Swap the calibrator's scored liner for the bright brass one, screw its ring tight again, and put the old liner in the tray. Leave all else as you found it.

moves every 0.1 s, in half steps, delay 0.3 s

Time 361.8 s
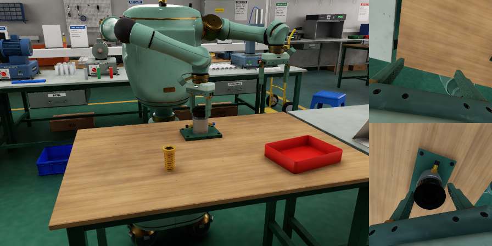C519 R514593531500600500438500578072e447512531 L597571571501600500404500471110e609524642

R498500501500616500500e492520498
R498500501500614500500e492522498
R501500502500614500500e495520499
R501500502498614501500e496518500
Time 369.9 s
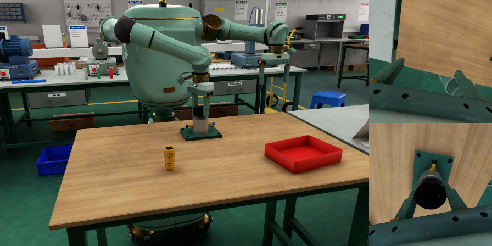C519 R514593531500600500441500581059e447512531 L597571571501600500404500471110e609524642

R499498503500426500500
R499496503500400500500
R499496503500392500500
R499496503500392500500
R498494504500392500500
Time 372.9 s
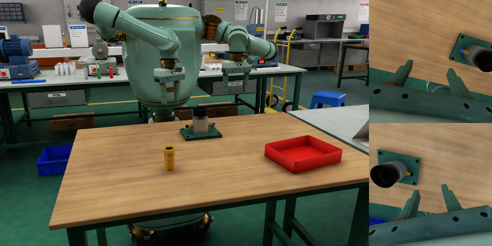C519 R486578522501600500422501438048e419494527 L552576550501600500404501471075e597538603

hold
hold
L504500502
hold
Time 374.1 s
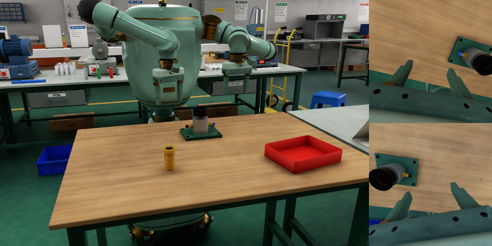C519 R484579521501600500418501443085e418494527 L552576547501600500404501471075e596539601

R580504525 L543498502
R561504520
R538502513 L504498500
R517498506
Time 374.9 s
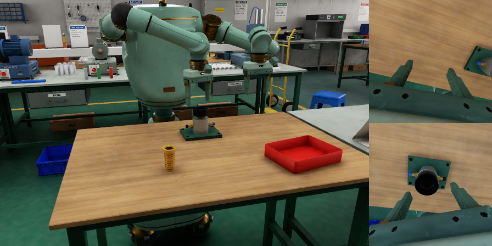C519 R512581530500600501418500443085e445499531 L573577548501600500404501471075e601539612

R503510501
R505522501
R506538503
R505548504500500500487
R502544503
R501532502
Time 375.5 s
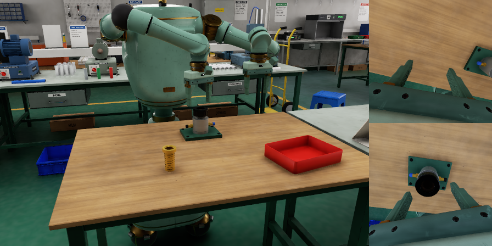C519 R513583530501600500418501443085e446501531 L573577548501600500404501471075e601539612

R500518500
R500510500
hold
hold
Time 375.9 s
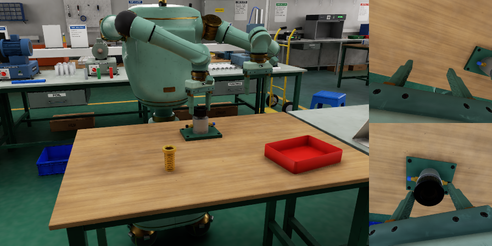C519 R514592531500600501418501443072e448506532 L573577548501600500404501471075e601539612

R498498501499500498476
hold
hold
hold
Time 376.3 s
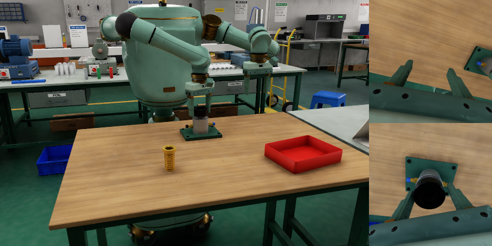C519 R514593531501600501418501443072e448507532 L573577548501600500404501471075e601539612

hold
R496496498
hold
R496494498501496502500
R496492498501492502500
R496490498500486500500
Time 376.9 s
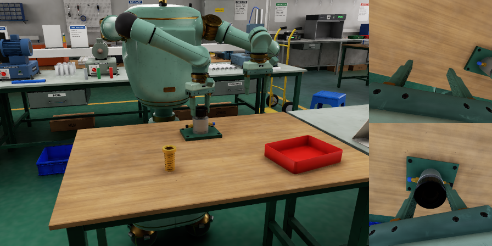C519 R514593531502600500418501443058e448507532 L573577548501600500404501471075e601539612

R496492498500482500500
R496494498498480501500
R497494499500480500500
R500494500500486500500
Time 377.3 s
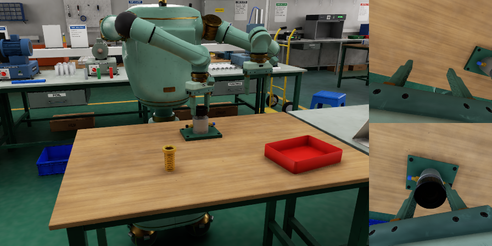C519 R514592531501600501422502437058e448507532 L573577548501600500404501471075e601539612

hold
hold
hold
R498492501
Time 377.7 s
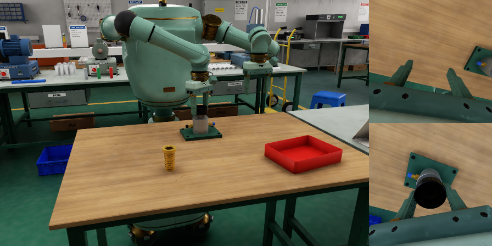C519 R514591530501600501430501429058e447506531 L573577548501600500404501471075e601539612

R500482500500502500500 L498500501
R499460498500508500500 L486498499
R492442498498514501500 L469500495
R464442491498518501500 L441504486
R434458483501520502500 L415510478
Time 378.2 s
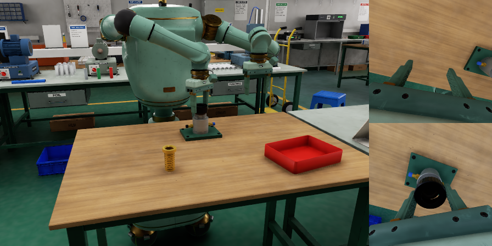C519 R514589530501600501429501429058e447505532 L573577548501600500404501471075e601539612

R408478473501518502500 L402508472e463514436
R394492469501516502500 L400504468e455514431
R390498467500514500500 L398502469e451510432
R389498465500514500500 L398504472e445506435
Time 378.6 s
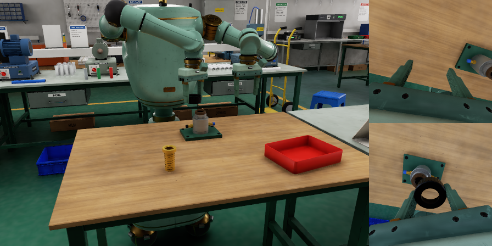C519 R505579528501600500421501439058e440497530 L559578545501600501404501471075e598540605

R386496467501514502500 L399506474498500501500e442506437
R385496470501514502500 L399504471e437508440
R386500472501514502500 L401504470e433506442
R392502473500512500500 L408502470e432502447
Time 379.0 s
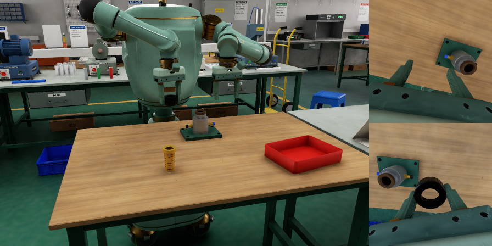C519 R485578521501600500415501447058e419493527 L541579539501600501404501471075e588541591

R414502481500510500500 L430502479e445502462
R442500488501508502500 L453500488
R471498494 L480498493
hold
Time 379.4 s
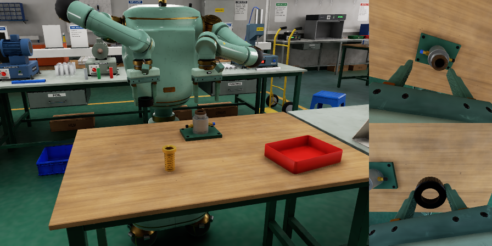C519 R460578515502600500410501456058e397492530 L519581532501600500404501471075e574542578

L500500500
hold
L499500503
L500508504
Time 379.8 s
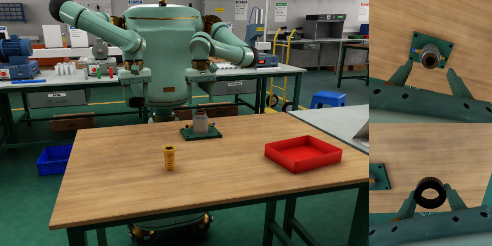C519 R454578513501600501409501458058e391492532 L515580531501600500404501471075e569542575

L501520506
L500536504
L501546502500500500485
L501540502
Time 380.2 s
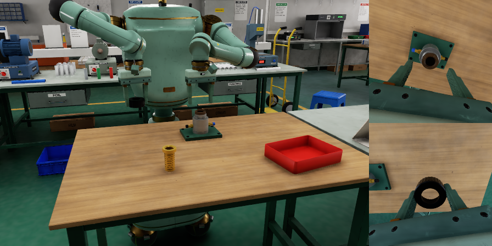C519 R454578513501600501409501458058e391492532 L514582531501600500404501471075e569543575

L501528502e492528514
L499516503
L499508503
L500502500
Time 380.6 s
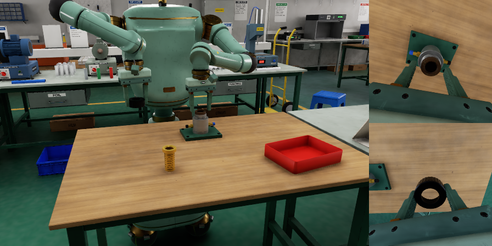C519 R454578513501600501409501458058e391492532 L515590531501600500404501471060e568549578

hold
hold
L499500503500500500472
hold
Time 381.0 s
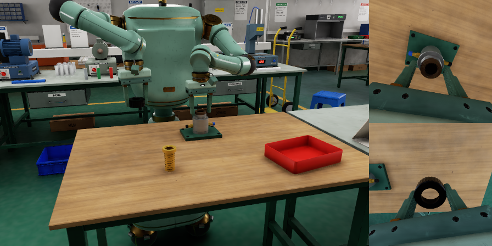C519 R454578513501600501409501458058e391492532 L515592532501600500404501471060e567551579

hold
L500498500
L500496500
L500484500
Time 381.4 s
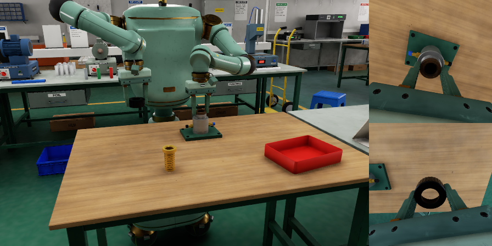C519 R454578513501600501409501458058e391492532 L515592532501600500404501471043e567551579

L501468502
L501446502
L501428502
L502420503e515440478
L502422503
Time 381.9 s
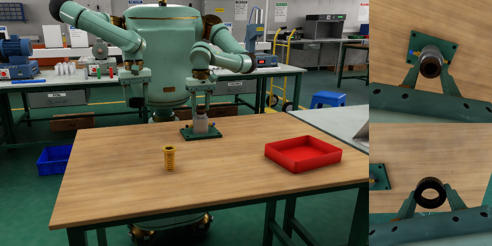C519 R454578513501600501409501458058e391492532 L515588532501600500404501471043e568549578

L503438501
L502454499
L500476500
hold
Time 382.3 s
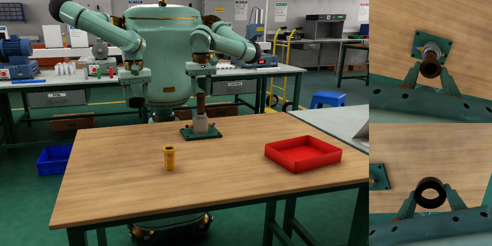C519 R454578513501600501409501458058e391492532 L515574532501600500404501471043e571537574

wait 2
B500500494
B501499483
B502499470
L497496499 B502498458
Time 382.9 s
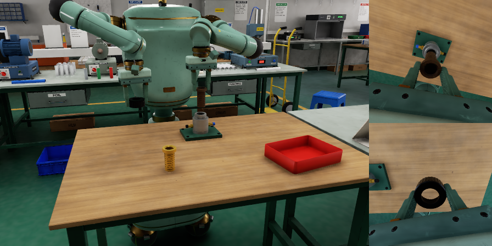C519 R454578513501600501409501458058e391492532 L515569532501600500404501471043e571532573

B502498448
B503498439
B503497430
B503497425
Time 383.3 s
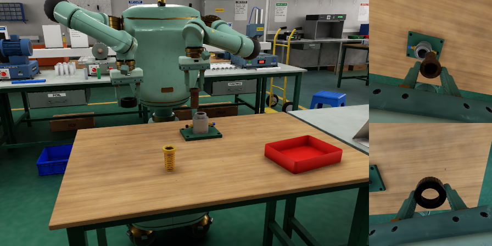C519 R445578514500600501406501466058e383492537 L507569528501600500402501479043e566532564

B504497421
R499498503 B504497419
B504497420
B503497424
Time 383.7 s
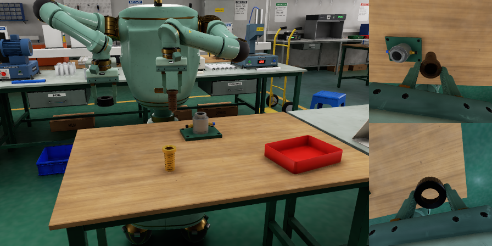C519 R421578520501600500401501485058e364492555 L484569521501600500400501498043e549532545

B503497428
B503497434
L501498502 B503497443
B502498453
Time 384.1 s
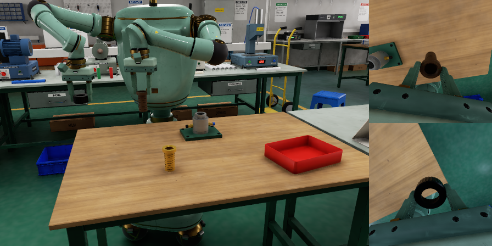C519 R394578532501600500400501508058e348492579 L456569519501600500402501521043e526532527

B502499464
B501499477
B501499490
hold
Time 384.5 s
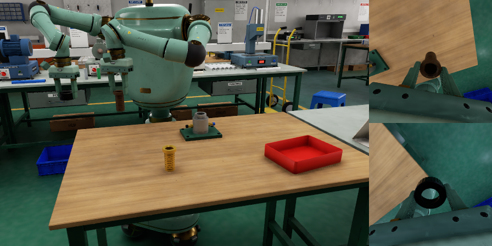C519 R378578544501600500403501523058e339492599 L438569521501600500407501536043e506532518

hold
hold
hold
hold
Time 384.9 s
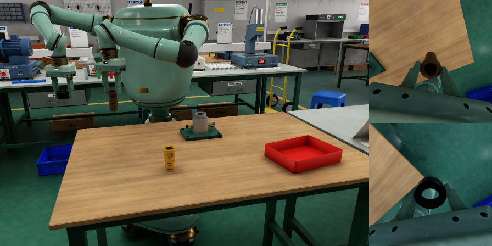C519 R373578549501600500404501529058e337492605 L431569523501600500409501541043e500532516

L516498495
L535500489
L566500478
L589502471e589508497
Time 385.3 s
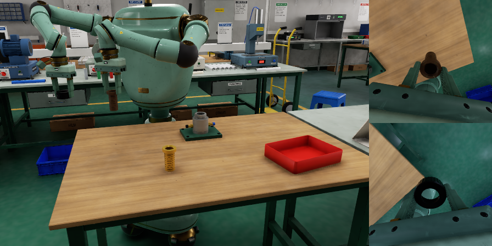C519 R373578549501600500404501528058e337492604 L431569523501600500409501541043e500532516

L603504465e600514504
L604508464e599512511
L603508465e599508518
L602508468e595504523
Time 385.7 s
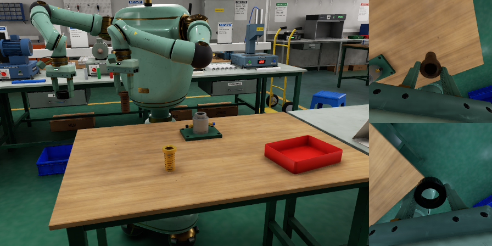C519 R373578549501600500404501528058e337492604 L446569518500600499409500541043e513533516

L602504468e592502527
L604504467
L606504468
L608506467
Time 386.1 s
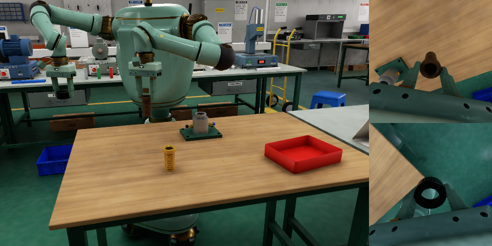C519 R373578549501600500404501528058e337492604 L467571510500600500409500541043e534535519

L609506469e579494548
L609506469
L606508468
L605508466
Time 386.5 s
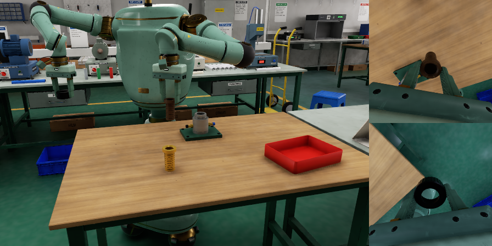C519 R373578549501600500404501528058e337492604 L489573503500600500409500541043e553534527

L605504466
L607500465
L607500465
L607502465
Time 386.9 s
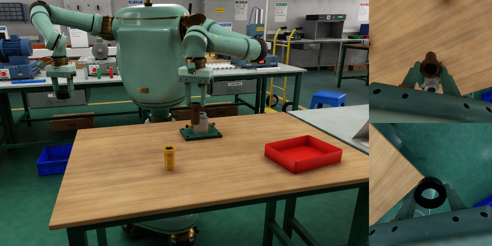C519 R373578549501600500404501528058e337492604 L512575496500600500409500541043e567531537

L607502465
L606504463
L605508466
L603512470
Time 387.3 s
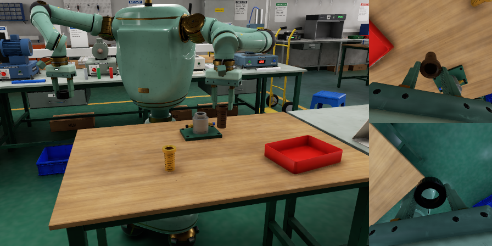C519 R373578549501600500404501528058e337492604 L534576488500600500409500541043e576523546

L603512470
L602510468
L601512466
L597512468
